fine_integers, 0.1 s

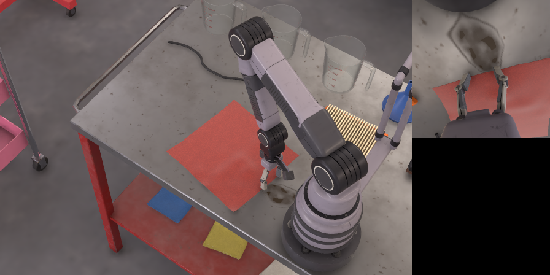R 195 -65 16, -9 2 -100, 20 98 0, 49. Camera -248 838 1656, 34 -46 -82, -81 -59 -1
19510,-6535,1568,-3087,-30348,-187,4902

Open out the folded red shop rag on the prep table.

19554,-6505,1352,-3082,-30334,-164,4842
